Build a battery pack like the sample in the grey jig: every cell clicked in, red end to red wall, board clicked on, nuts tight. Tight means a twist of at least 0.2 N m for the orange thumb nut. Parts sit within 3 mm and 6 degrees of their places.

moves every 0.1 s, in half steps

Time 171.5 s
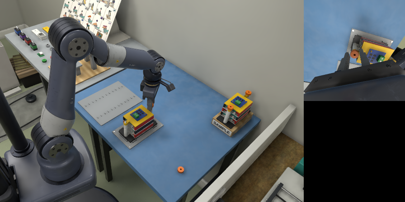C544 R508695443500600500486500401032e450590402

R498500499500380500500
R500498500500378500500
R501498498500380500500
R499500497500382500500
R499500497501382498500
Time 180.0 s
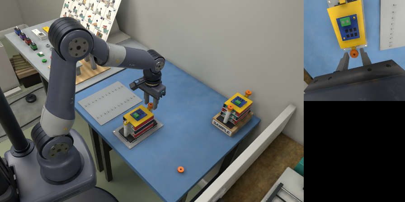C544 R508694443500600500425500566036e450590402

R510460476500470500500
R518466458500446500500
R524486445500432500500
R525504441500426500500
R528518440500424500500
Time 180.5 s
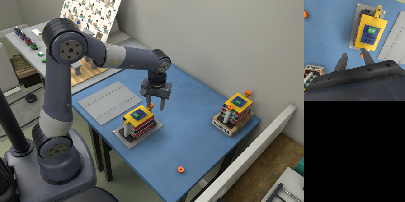C544 R513688433500600500403500523046e448588397

R527524442500424500500
R527526442500422500500
R527526442498422499500
R527524442498424499500
R525524441500424500500
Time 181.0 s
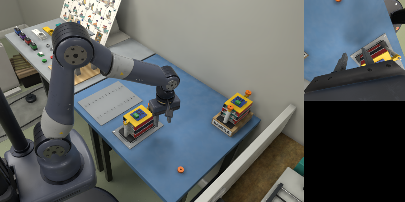C544 R521695417499600500412499453046e454590394

R525524441501422498500
R527524442501422498500
R527526442498422499500
R527524442498424499500
R525524441498422499500
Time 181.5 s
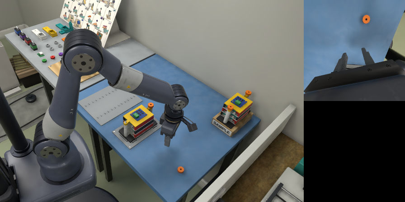C544 R528702402499600500465500407046e461592390

R527524442500422500500
R527526442500422500500
R526524444501424498500
R524524443499426497500
R523522447498430499500
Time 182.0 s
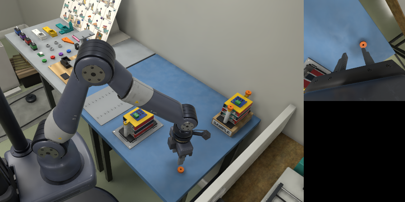C544 R535709386500600501535501406046e470596384

R517516460498446499500
R511510474500466500500
R506504487500482500500
hold
hold
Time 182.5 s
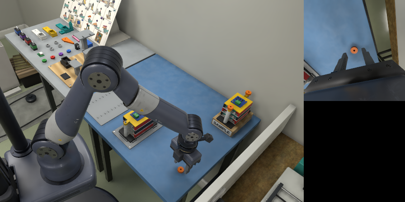C544 R538712380499600500560501420046e473598382

hold
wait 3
R497498501
hold
hold
hold
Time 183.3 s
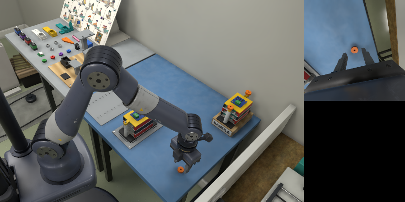C544 R538711380499600500560501420046e473598382

R498514499
R497528501
R499534502
R500530500
R498518499
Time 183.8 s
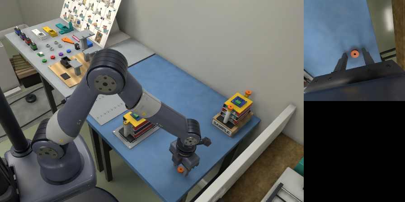C544 R538719380499600500560501420046e477601382

R498506499
hold
R500500500500500500460
R498498499500500500460
R498498499500500500460
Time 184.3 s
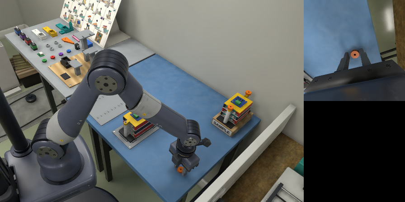C544 R538719380499600500560501420029e477601382

R498498499500500500466
hold
hold
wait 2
R493490506500490500500
R485478511500478500500
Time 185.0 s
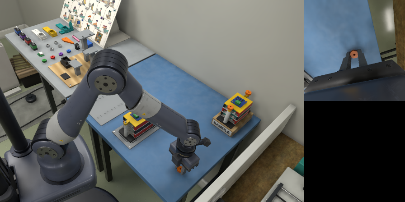C544 R537718381499600500562501422022e476601382

R467468521501456498500
R454466531501436498500
R448468536500426500500
R445470537499422502500
R445470537500422500500
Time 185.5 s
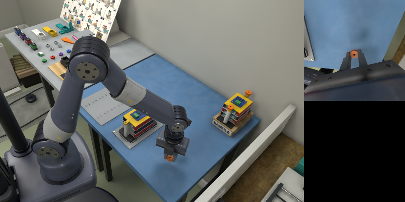C544 R526710389500600500595500469022e464593385

R448472536500422500500
R447472538500422500500
R445472537500422500500
R445472537500422500500
R447472538500422500500
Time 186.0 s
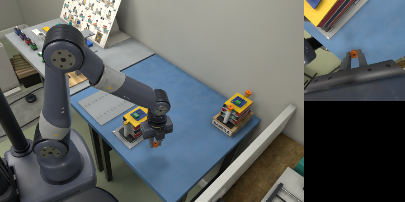C544 R511702399500600500591500541022e448587388

R445472537501422503500
R446472536501422503500
R448474536500422500500
R447472538500420500500
R447472538502422501500
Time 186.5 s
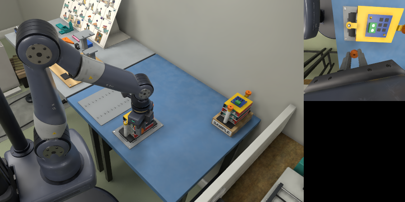C544 R497695410500600499539501592022e433584387

R445474537502422501500
R448478536500422500500
R451482533499426502500
R463492526501444503500
R478504515502468501500
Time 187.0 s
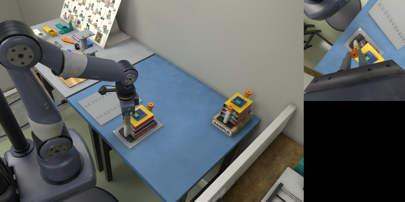C544 R484690419500600499473501596022e423584383

R491506507502486501500
hold
R501500498500500500500
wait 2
R500498500
hold
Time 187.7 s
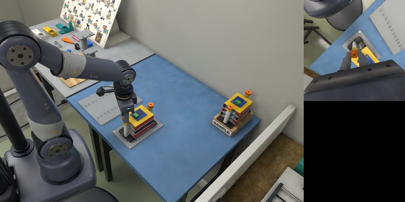C544 R482690420500600500467500595022e423584383

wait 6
R501500498
hold
hold
R501500498
hold
hold
hold
hold
hold
R500508500
R500514500
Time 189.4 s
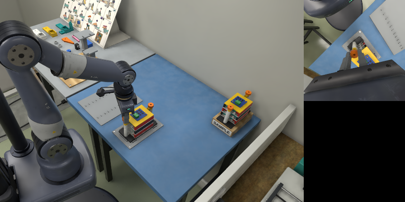C544 R482692420500600500467500595022e424584383

R500518500
R500516500
R498510499
hold
hold
R500504500500548500500
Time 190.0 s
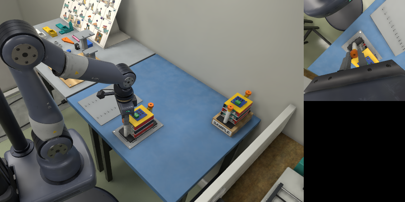C544 R482694420500600500471500596022e425584384

R500504500500598500500
R500504500500620500500
R502504501500620500500
R502504501500622500500
R502504501500620500500
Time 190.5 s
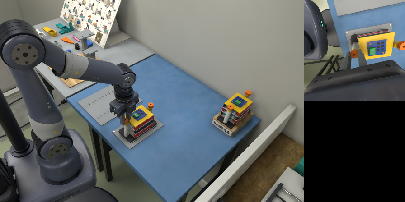C544 R482694420500600500572501569022e425584384

R502502501500620500500
R502502501500620500500
R502502501500622500500
R503502499500624500500
R503502499500622500500
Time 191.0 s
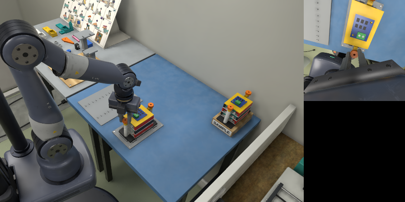C544 R482694420500600500594500465022e425584384

R503502499500622500500
R503502499500622500500
R503502499500622500500
R503502499500620500500
R501502498500622500500
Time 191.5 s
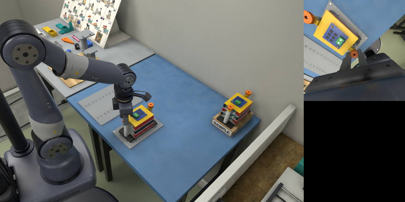C544 R482694420500600500509500400022e426584384

R501502498500620500500
R501502498500622500500
R501502498500622500500
R501502498500624500500
R501502498500620500500
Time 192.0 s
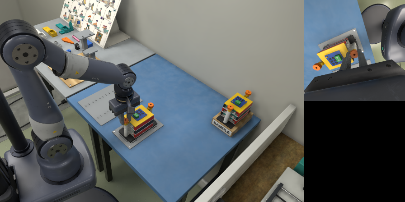C544 R482694419500600500414499448022e426584384

R501502498500624500500
R500502500500622500500
R500502500500620500500
R500502500500622500500
R500502500500616500500
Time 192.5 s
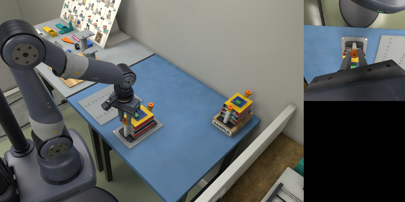C544 R482694419500600500416500554022e426584384

R500500500500570500500
R500500500500526500500
hold
hold
R500500500500502500515
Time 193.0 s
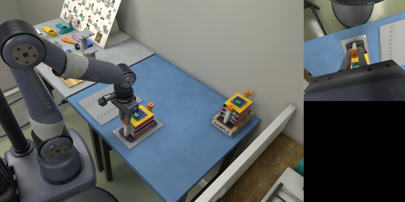C544 R482694420500600499429500571022e425584384

R500500500500502500510
hold
hold
R501500498500492500500
R501500498500450500500
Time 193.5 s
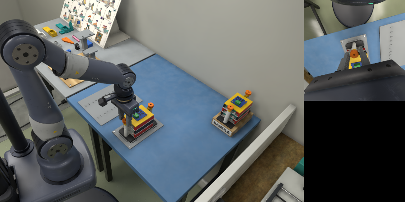C544 R482694420500600499425500566032e426584384

R501500498500406500500
R500500500500384500500
R500500500500378500500
R501500498500380500500
R501500498500380500500
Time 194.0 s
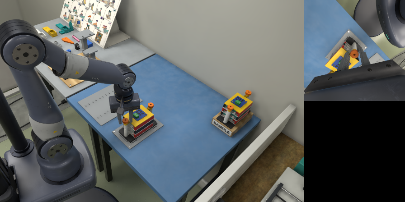C544 R482694420500600499406500465032e426584384

R500500500500378500500
R500500500500382500500
R501500498500380500500
R501498498500380500500
R500498500500380500500
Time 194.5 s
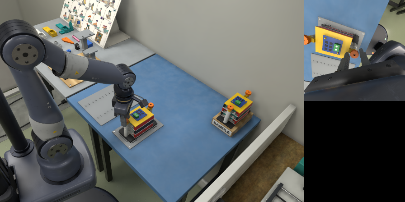C544 R482694420500600500491500400032e425584384

R500500500500378500500
R501500498500382500500
R501500498500382500500
R500500500500380500500
R500500500498382499500
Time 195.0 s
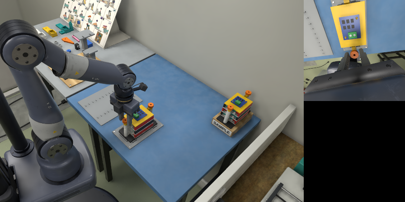C544 R482694420500600500586500449032e425584384

R501500498498380499500
R501500498500380500500
R501500498500380500500
R500498500500380500500
R498498499500382500500
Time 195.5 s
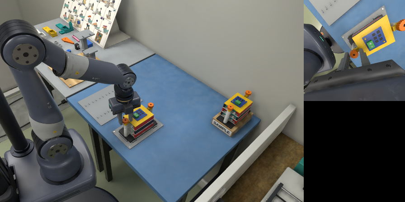C544 R483694420500600500584500554032e426584384

R498500499500380500500
R501500498500378500500
R501500498500378500500
R501500498501380498500
R500500500501390498468
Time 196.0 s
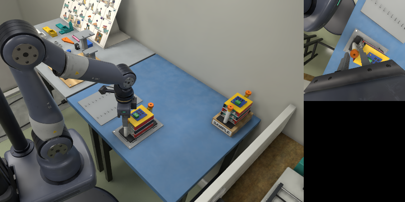C544 R482694420500600500487500599032e426584384

R500500500500430500500
R501500498500476500500
hold
R500500500500508500500
R500500500500550500500
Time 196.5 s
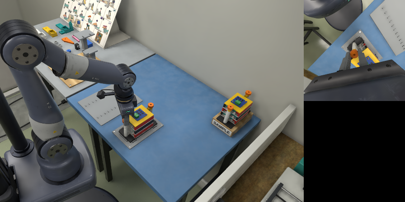C544 R482694420500600500473500596024e425584384

R500500500500596500500
R500500500500616500500
R500500500500620500500
R500500500500620500500
R500500500502618501500
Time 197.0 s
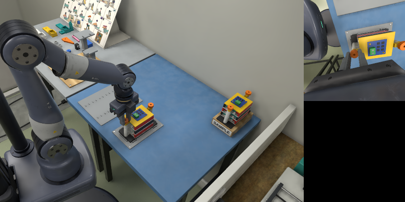C544 R482694420500600499573500569024e425584384

R500500500502620501500
R500500500500618500500
R500500500500622500500
R500500500502620501500
R500500500502620501500
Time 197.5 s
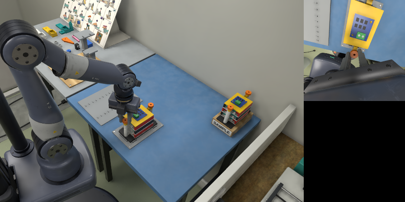C544 R482694419500600500594500465024e425584384

R502500501500618500500
R502500501500622500500
R502500501502622501500
R502498501502622501500
R502498501500622500500
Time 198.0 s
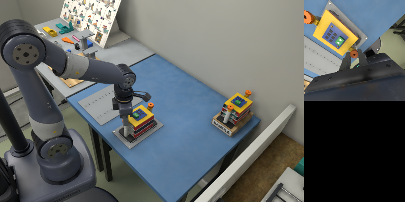C544 R482694420499600499509499400024e426584384

R502498501501620498500
R503498499501622498500
R503498499500622500500
R500498500500620500500
R500498500501620498500
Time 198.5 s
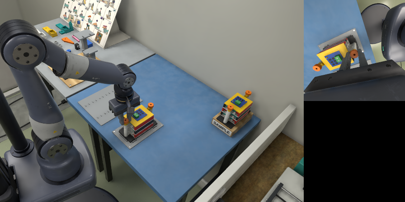C544 R482694420500600499414499449024e426584384

R500498500501620498500
R501498498500620500500
R501498498500620500500
R501498498501622498500
R500498500501612498500
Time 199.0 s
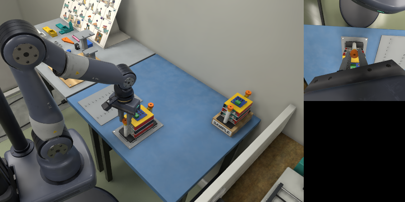C544 R482694420500600500416500555024e426584384

R500498500500572500500
R500498500500524500500
hold
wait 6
R500496500500500500515
R500496500500500500508
